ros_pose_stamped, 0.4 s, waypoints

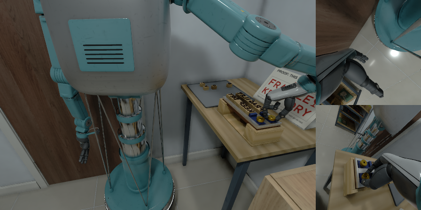R -117 -578 900, 0 0 -100, 39 92 0, 9, tips 15 30 124, 15 63 126, 7 44 67. L -74 279 542, -82 -3 -57, -54 -29 79, 96, tips 15 12 123, 21 -106 124, 4 -106 125. Base. Camera -648 -204 1268, 85 8 -52, 8 -100 -3
right_pose: {position: {x: -0.1171, y: -0.5781, z: 0.8997}, orientation: {x: -0.201, y: -0.980, z: -0.001, w: 0.001}}
right_gripper: {position: 0.0088}
right_thumb: {thumb_x: 0.0147, thumb_y: 0.0299, thumb_z: 0.1241}
right_index: {index_x: 0.0151, index_y: 0.0631, index_z: 0.1256}
right_middle: {middle_x: 0.0067, middle_y: 0.0443, middle_z: 0.0668}
left_pose: {position: {x: -0.0736, y: 0.2786, z: 0.5417}, orientation: {x: 0.716, y: -0.523, z: -0.364, w: 0.285}}
left_gripper: {position: 0.0960}
left_thumb: {thumb_x: 0.0152, thumb_y: 0.0120, thumb_z: 0.1231}
left_index: {index_x: 0.0212, index_y: -0.1057, index_z: 0.1242}
left_middle: {middle_x: 0.0041, middle_y: -0.1062, middle_z: 0.1253}
base: {forward: 0.0000, left: 0.0000, turn_left: 0.000}

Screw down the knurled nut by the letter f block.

right_pose: {position: {x: -0.1169, y: -0.5779, z: 0.9006}, orientation: {x: -0.399, y: -0.917, z: -0.002, w: 0.001}}
right_gripper: {position: 0.0000}
right_thumb: {thumb_x: 0.0171, thumb_y: 0.0487, thumb_z: 0.1179}
right_index: {index_x: 0.0191, index_y: 0.0432, index_z: 0.1178}
right_middle: {middle_x: 0.0067, middle_y: 0.0443, middle_z: 0.0633}
left_pose: {position: {x: -0.0737, y: 0.2786, z: 0.5418}, orientation: {x: 0.716, y: -0.522, z: -0.364, w: 0.285}}
